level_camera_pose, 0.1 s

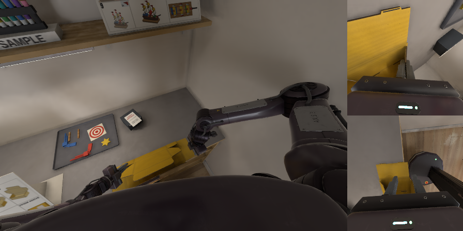R 120 668 231, 0 100 0, 42 0 -91, 40. L -288 746 158, 35 62 70, -33 -62 71, 2. Base. Head -9 54. Camera 1588, 0 81 58, 100 0 0
R530667308500600500542500409040 L428687289535562570467438571002 B500500500 E500500

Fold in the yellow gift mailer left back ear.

L429688289533558574469432567000
